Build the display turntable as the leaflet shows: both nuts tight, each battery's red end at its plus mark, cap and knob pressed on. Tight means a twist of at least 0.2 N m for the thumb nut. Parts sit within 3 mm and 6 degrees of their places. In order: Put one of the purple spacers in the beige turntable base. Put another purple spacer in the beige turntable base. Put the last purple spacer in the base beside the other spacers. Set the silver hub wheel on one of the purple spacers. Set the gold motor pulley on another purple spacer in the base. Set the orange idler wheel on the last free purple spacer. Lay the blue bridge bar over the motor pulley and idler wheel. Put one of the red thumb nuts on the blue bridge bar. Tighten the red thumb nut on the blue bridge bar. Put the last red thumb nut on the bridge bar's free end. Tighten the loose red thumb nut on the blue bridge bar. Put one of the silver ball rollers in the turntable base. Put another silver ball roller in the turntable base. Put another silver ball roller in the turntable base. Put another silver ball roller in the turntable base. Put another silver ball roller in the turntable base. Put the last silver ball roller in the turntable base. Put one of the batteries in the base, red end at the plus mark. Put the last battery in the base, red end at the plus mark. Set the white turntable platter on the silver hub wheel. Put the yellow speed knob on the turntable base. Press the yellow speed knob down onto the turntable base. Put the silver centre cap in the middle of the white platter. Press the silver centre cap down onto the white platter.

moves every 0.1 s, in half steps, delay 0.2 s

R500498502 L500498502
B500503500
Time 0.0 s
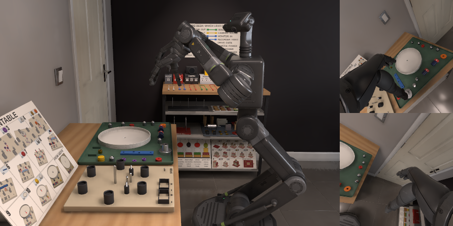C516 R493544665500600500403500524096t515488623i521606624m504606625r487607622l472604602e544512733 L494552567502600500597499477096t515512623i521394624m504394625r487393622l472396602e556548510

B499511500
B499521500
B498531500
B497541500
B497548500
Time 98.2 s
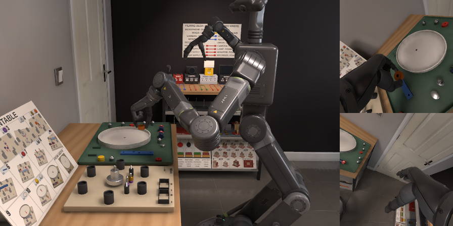C516 R534536680499600500403499524096t515488623i521606624m504606625r487607622l472604602e612527719 L467595543501600501599499485015t515475624i515433625m507455563r490458556l478458551e530577478

L500498404498470500500
L497500407498470500500e543478459
L497502409500472498500
L501502408500472498500
L505502407500472500500
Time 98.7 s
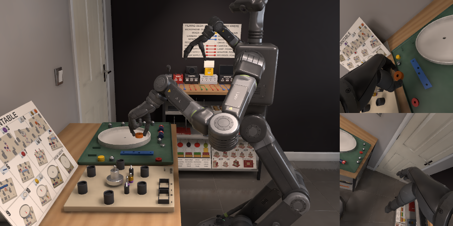C516 R534536680499600500403499524096t515488623i521606624m504606625r487607622l472604602e612527719 L468595519501600501599499510015t515475624i515433625m507455563r490458556l478458551e542571465

L505502407498470500500
L503500408498470500500
L499500409498470500500
L499500409500472500500
L497500409500474498500
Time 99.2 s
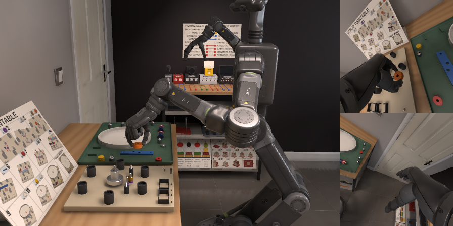C516 R534536680499600500403499524096t515488623i521606624m504606625r487607622l472604602e612527719 L469596495501600501593499536015t515474624i515433625m507455563r490458556l478458551e553564457

L494502416498480498500
L489506421498484500500
L483508430
L480508437
L481512451
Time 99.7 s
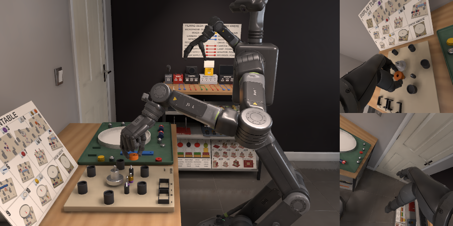C516 R534536680499600500403499524096t515488623i521606624m504606625r487607622l472604602e612527719 L467597473501600501586499551015t515474624i515433625m507455563r490458556l478458551e559565456

L485518464
L490524481
L495526493
L498522498
L498516502
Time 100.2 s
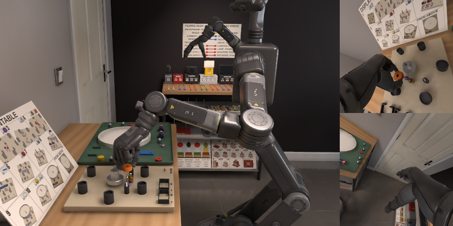C516 R534536680499600500403499524096t515488623i521606624m504606625r487607622l472604602e612527719 L464602465501600501586499551015t515474624i515433625m507455563r490458556l478458551e560566457

L499510504
hold
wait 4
L498500502
L499500504
L499500504
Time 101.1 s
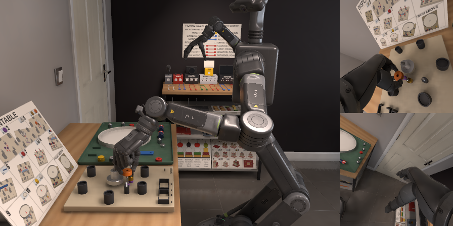C516 R534536680499600500403499524096t515488623i521606624m504606625r487607622l472604602e612527719 L464605465501600501586499551015t515474624i515433625m507455563r490458556l478458551e560567457

hold
hold
L498500500
L496504501
L498506502
L498506502
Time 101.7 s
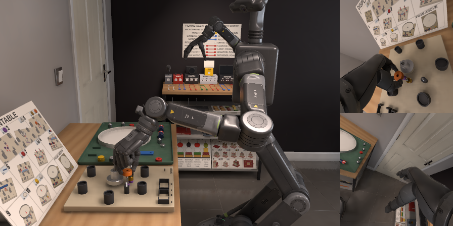C516 R534536680499600500403499524096t515488623i521606624m504606625r487607622l472604602e612527719 L463605466501600501586499551015t515474624i515433625m507455563r490458556l478458551e560567458

L498506500
L498508498
L498508500
L498508500
L498508500
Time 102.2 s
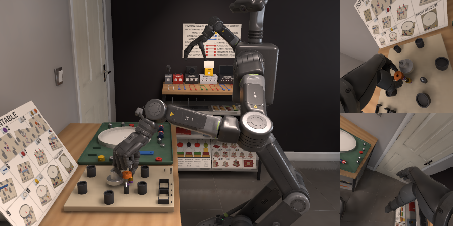C516 R534536680499600500403499524096t515488623i521606624m504606625r487607622l472604602e612527719 L463607465501600501586499551015t515474624i515433625m507455563r490458556l478458551e560568458

L498508500
L498508500
L498508500
L498508502
L500508502
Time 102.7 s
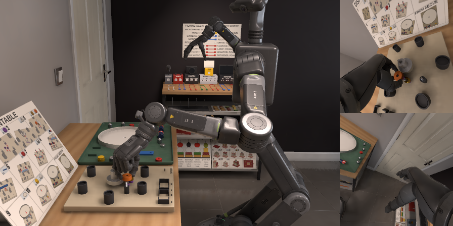C516 R534536680499600500403499524096t515488623i521606624m504606625r487607622l472604602e612527719 L463610465501600501586499551015t515474624i515433625m507455563r490458556l478458551e561569458

L498508502
L498508502
hold
L498504500
Lt503486497r500499499
